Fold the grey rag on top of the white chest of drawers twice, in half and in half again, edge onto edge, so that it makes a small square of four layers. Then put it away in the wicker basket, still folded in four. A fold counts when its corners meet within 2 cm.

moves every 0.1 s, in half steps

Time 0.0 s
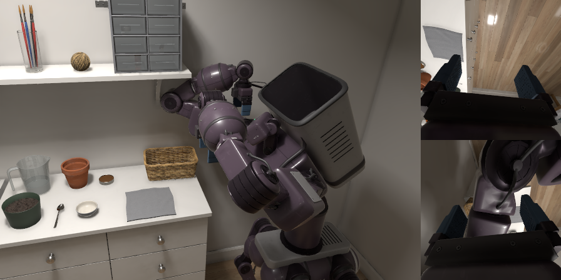C526 R538632587499600500526500404094e463625597 L502631486500600501527501404094e527608406

hold
R498502499497498496500e507514550
R495504497490498492500e524532618
R492508498487498491500e523540607
R493508496488496489500e507542550
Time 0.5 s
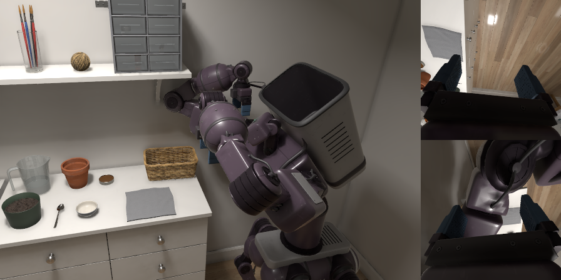C526 R538632586502600498528497404094e465629609 L503631485500600501527501404094e527608406

R498502508500498500500 L499500511
hold
hold
L496502503
hold
R498502503e505500512
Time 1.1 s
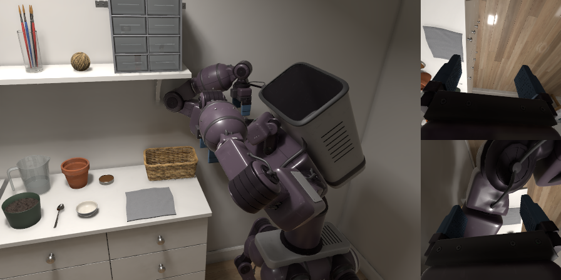C526 R538632586502600498529497404094e465629609 L503631486500600501527501404094e527608406

Re514502540
Re523502561
R504502518497498501500
hold
hold
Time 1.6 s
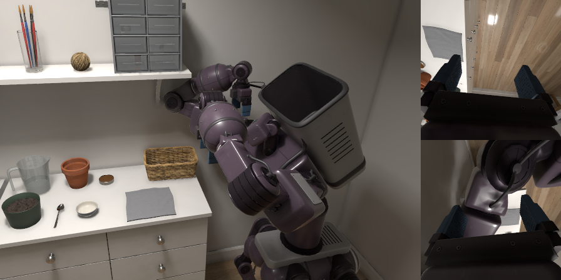C526 R538632585503600499531498405094e465629610 L503631485500600501527501404094e527608406

hold
L499502511
R500502512498500499500
Re496500486
Re493500476
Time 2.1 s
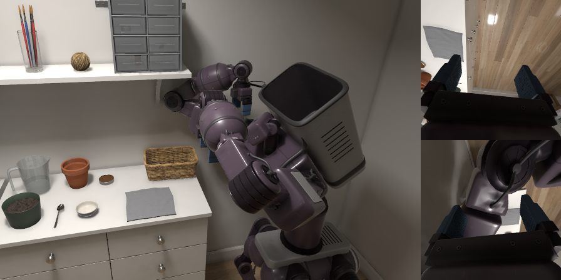C526 R538632586502600498531497405094e465628609 L503631486500600501527501404094e527608406

R496504503500500500500e490502472
hold
hold
hold
hold
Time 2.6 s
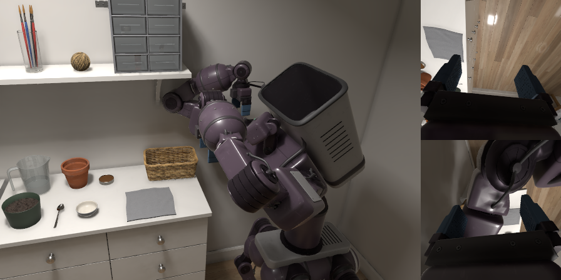C526 R538632587502600498531497405094e464629605 L502632486500600501527501404094e527608406

R515484518503496490460
R530470537504492484460
R525476530502494488460
R509490509502498497460
R498500499503500499460
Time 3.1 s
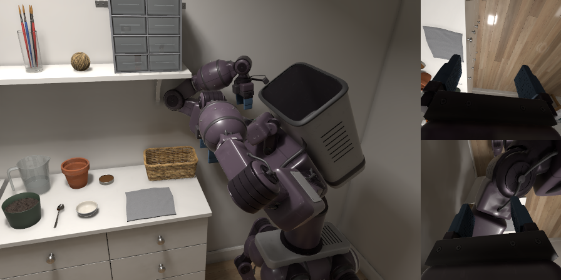C526 R542628592510599500534497406064e465627607 L503632486500600501527501404094e527608406

R500500500500500500469
hold
hold
hold
hold
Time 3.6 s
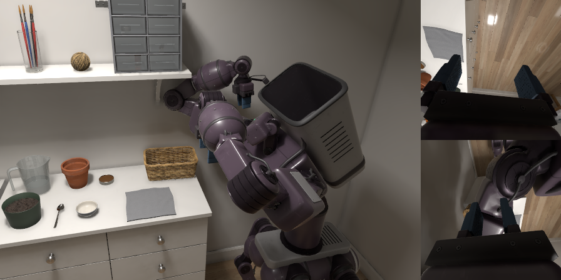C526 R542628592511599500534496406033e465627607 L502632486500600501527501404094e527608406

hold
hold
R500500500
R496504503499498497500
R494506506496490491500
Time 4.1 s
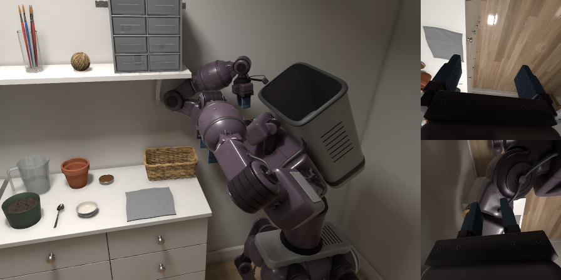C526 R541628592512599500536495407033e464628607 L502632486500600501527501404094e527608406

R493508508493484484500
R489512508492482482500
R484514505495480481500
R478514499500480479500
R471514486505480478500
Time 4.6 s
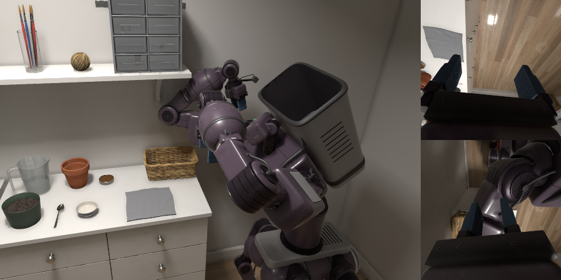C526 R537632593530595500550484415033e459643600 L502632486500600501527501404094e527608406

R465514472510480478500
R468510459512482479500
R479504456509486480500
R489496453506488481500
R500490445504486480500
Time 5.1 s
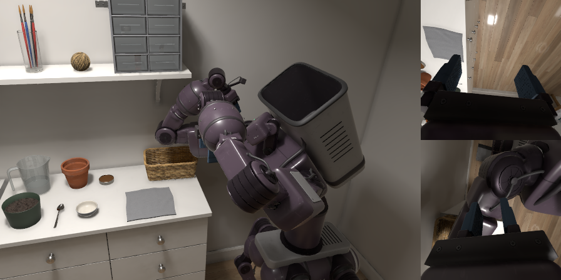C526 R531633583546588512558480421033e456660585 L502632486500600501527501404094e527608406

R510482444502486476500
R519474449500486470500
R522468460499486470500e504508447
R523464467500486470500e505506455
R522462473501486469500
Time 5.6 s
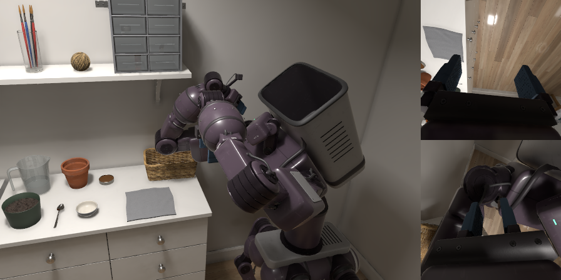C526 R536625570567571523562464430033e457663569 L502632486500600501527501404094e527608406

R521462479501486469500
R519460483501486469500
R518460485501486469500
R511458488504488468500
R502458492506486469500
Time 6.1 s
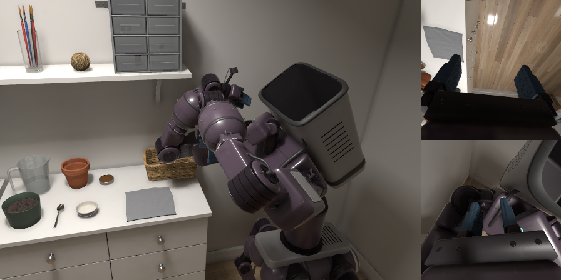C526 R540614565581547534557447437033e460666557 L502632486500600501527501404094e527608406

R495460497506486469500
R493458496506486469500
R493458496506486469500
R493458496506484469500e513516468
R493458496506486469500
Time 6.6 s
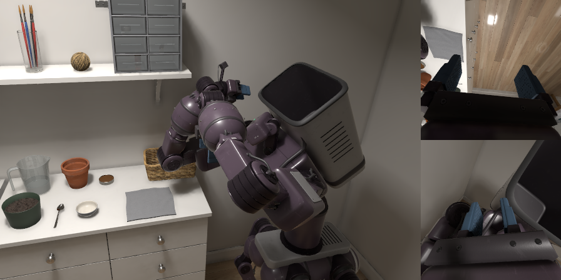C526 R538602564585520548548435441033e463671547 L502632486500600501527501404094e527608406

R493460496506486469500
R495468497504488477500
R498484499501494489500
hold
hold
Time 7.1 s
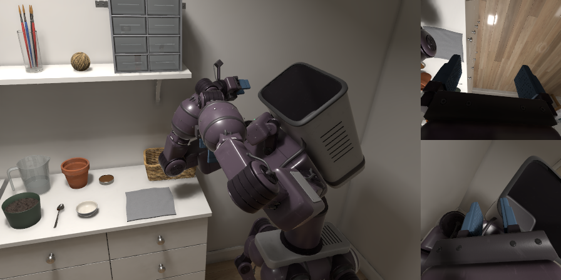C526 R537597564584508554543430443033e466673541 L502632486500600501527501404094e527608406

hold
R503498499 L502494501
R508488502e514488492 L503482502499500502500e491508504
R511474504499500502500e526478489 L506470501e489506508
R511462504500500504500e535468494 L509458500501500503500e500494509
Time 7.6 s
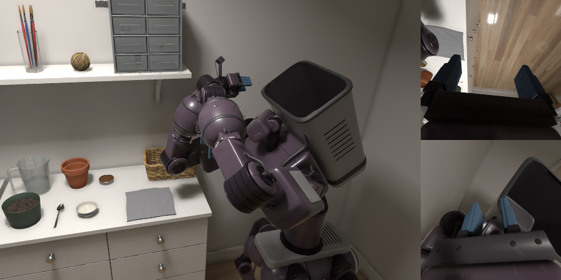C526 R539593565584509554544430443033e469670540 L503626486499600501527501404094e525609407

R510454503e539462499 L510450503e507484513
R506446501e539456499 L503446502499500502500e509478516
R503448499500500500500e537458502 L499450502e511474517
R503456499e537464507 L502456501e517470514
R502460501e536468509 L502458501e523468513
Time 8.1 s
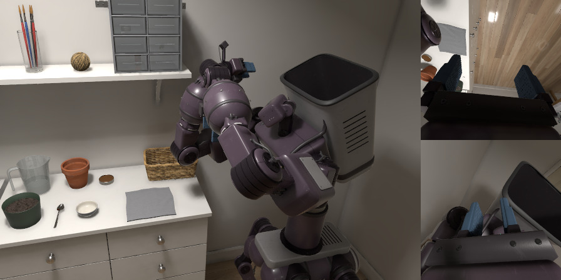C526 R541579565584510553544431443033e479659540 L505612487498600500527501404094e529602411

R500462500e535470510 L500462500e524468511
R498460499e535468510 L498462499e524470511
R498458499e535464510 L500460500e523468513
R500460500e535466510 L500462500e524466514
R500462500e535468510 L500464500e523468513
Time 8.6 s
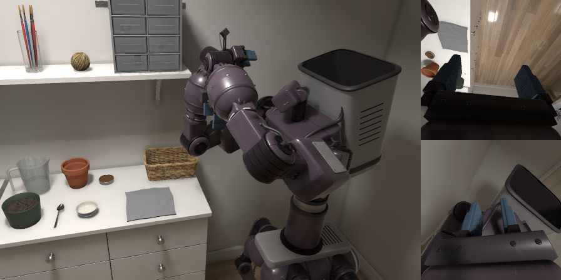C526 R541569565584510553544431443033e489649543 L505602487498600500527501404094e535593415

R497462498e534468509 L496464500e520470513
R494462499e534466509 L496464500e520470513
R496460500e533464507 L496462500e520468513
R497460498501500498500e533464507 L498464499501500498500e520468513
R495462497e531466506 L497466498e517470514
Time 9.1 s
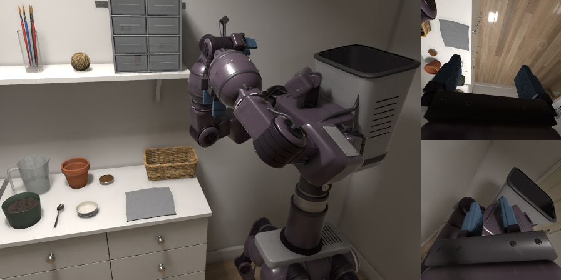C526 R539557565584509553544431443033e498640545 L504591486499600501527501404094e541584418

R490464497501498498500e529466505 L492468498e513474514
R490470497e529472505 L492474498501500498500e511478513
R494482499501500498500e529482502 L496486500e509484509
R494494499e517494498 L496496500e503496506
L496502500498500499500
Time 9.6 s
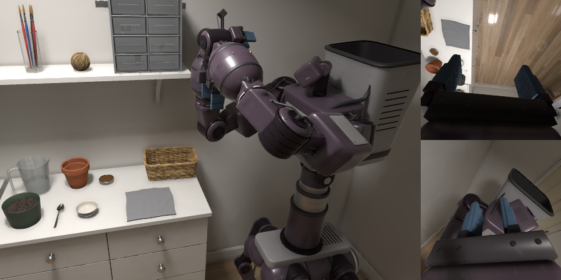C526 R537552564584507554543430442033e505634546 L503587486500600501527501404094e544580421

hold
L500496500500500500500
R506496501
R501496498501500498500
R465492481515500485500
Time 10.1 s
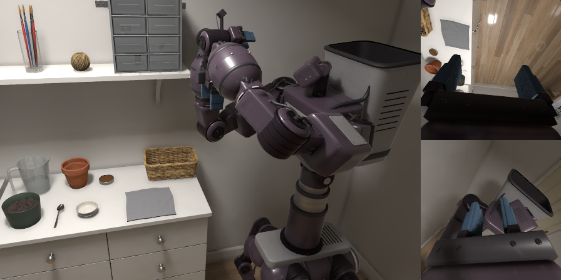C526 R536552564584505554542430441033e505634546 L502587486501600501527501404094e543580421

R426486457533502470500
R407484441542502461500
R403486440543500460500
R403490440543496460500
R401494439544494458500
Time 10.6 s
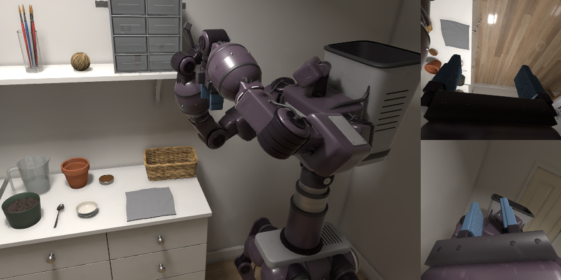C526 R513549550578460548522445420033e507644550 L502587486500600501527501404094e543580421

R402500437544492458500
R402504434544490458500
R403508432544488458500
R404514433541486459500
R405520432539486458500
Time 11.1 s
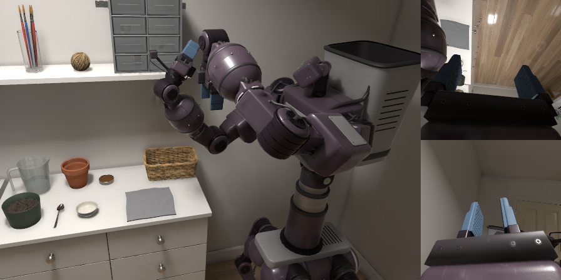C526 R484551530546416528516476404033e509652554 L502587486500600501527501404094e543580421

R406524430540484456500
R407528428540484456500
R410534427539484458500
R412540428538484457500
R414546427539484455500
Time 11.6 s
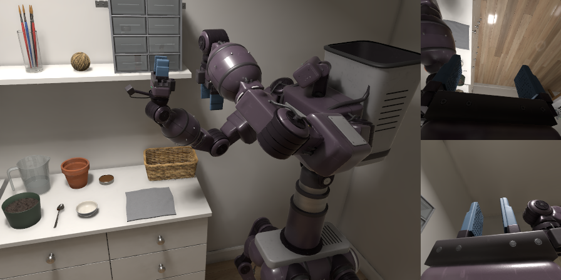C526 R459561511505400498527503404033e511656556 L502587486500600501527501404094e543580421

R419552428537484454500
R423560428537482454500
R428566428537484454500
R430572432536484451500
R436580435536484451500
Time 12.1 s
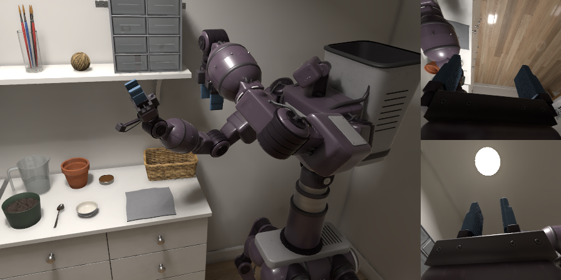C526 R438578492467413464547518414033e511658558 L502587486501600501527501404094e543580421

R441586438536486451500
R446592440536486451500
R451598443535488449500
R458604452535490449500
R467608457535490449500
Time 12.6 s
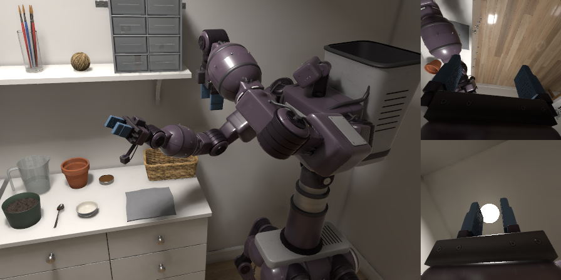C526 R426602478442447438565517426033e510659562 L502587486500600501527501404094e543580421

R473612467536490447500
R480616475536492447500e493496512
R488620484536496447500e500502504
R497622489536498447500
R501622503536502447500
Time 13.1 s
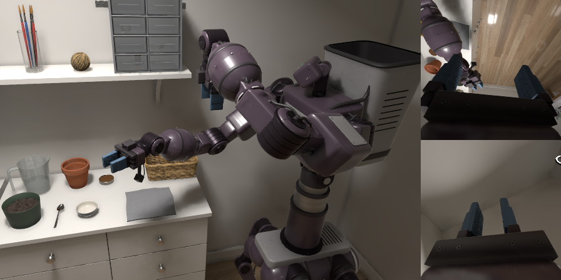C526 R421634471434502425575505434033e509659564 L502587486500600501527501404094e543580421

R507622513537504445500
R515618522537506445500
R520614529536508447500
R525612541538512448500
R531608551537516450500
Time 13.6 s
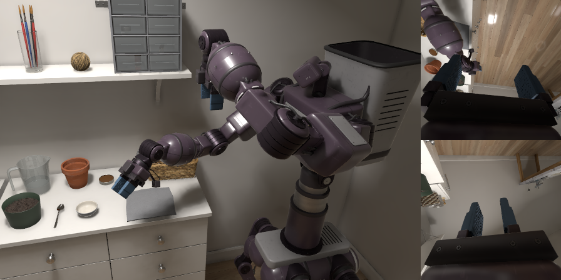C526 R427670479448563442568489427033e510660565 L502587486501600501527501404094e543580421

R536600559539518451500
R540594563539522451500
R544588570540526453500
R548584575540528456500
R548574575538528460500
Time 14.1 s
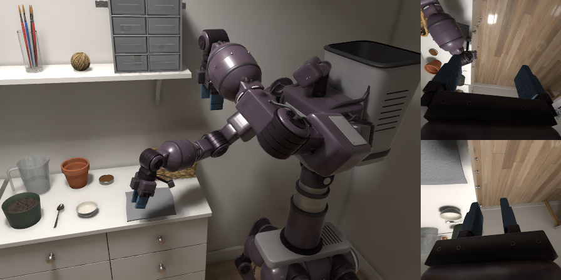C526 R439695497475595480545493411033e511663566 L502587486501600501527501404094e543580421

R547564572536530463500
R546552566535528469500
R542544560532526475500
R527528538521518482500
R511510513
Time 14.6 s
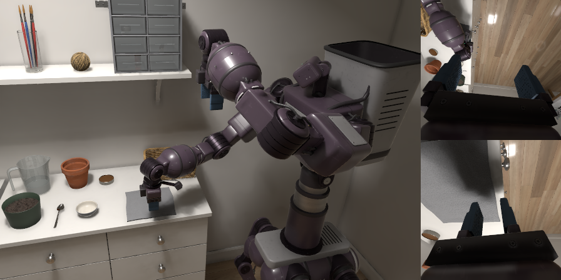C526 R449707512498600508525508404033e513666566 L502587486501600501527501404094e543580421

R500500500
hold
hold
R497522501
R495550504
R494566506
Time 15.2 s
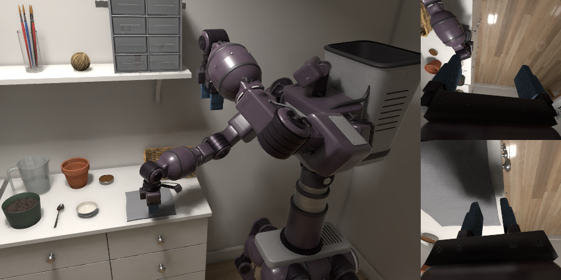C526 R449710512498600508525508404033e514666565 L502587486500600501527501404094e543580421

R493564505
R494542503
R497518501
R500510500
R500508500502500501500
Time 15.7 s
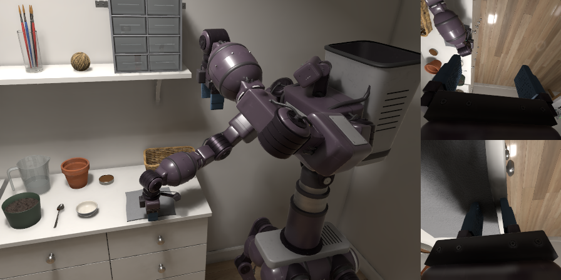C526 R448721512498600508525508404033e514666564 L503587486500600501527501404094e543580421

hold
hold
hold
R500506500500500500467
hold
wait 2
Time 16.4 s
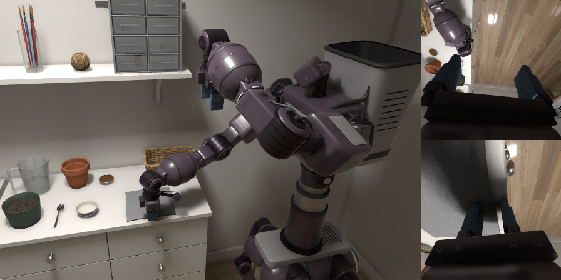C526 R448721512498600508526508404029e514666564 L502587486500600501527501404094e543580421

hold
hold
R502506501
hold
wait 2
R498470512495502497500
